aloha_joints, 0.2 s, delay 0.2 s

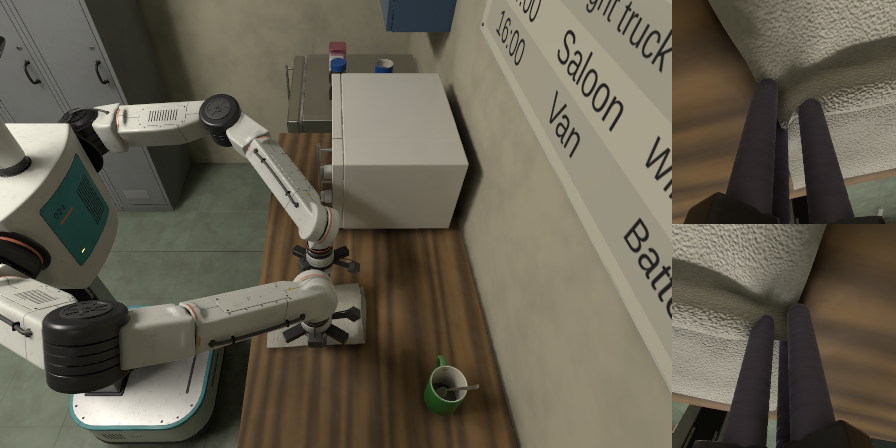R joints 116 31 42 82 105 70 135, 689 -214 878, 0 8 -100, 85 -52 -4, 14. L joints 97 6 71 63 -47 -87 77, 694 -67 878, 0 -9 -100, -3 -100 9, 20. Torso joints 705. Camera 725 -676 1842, 1 66 -75, 100 -1 0
[1.694, 0.100, 1.246, 1.091, -0.814, -1.519, 1.344, 0.17, 2.029, 0.536, 0.736, 1.438, 1.832, 1.224, 2.353, 0.12, 0.705]

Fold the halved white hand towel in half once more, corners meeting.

[1.743, 0.102, 1.240, 1.104, -0.764, -1.552, 1.359, 0.09, 2.076, 0.546, 0.740, 1.451, 1.835, 1.269, 2.338, 0.06, 0.704]
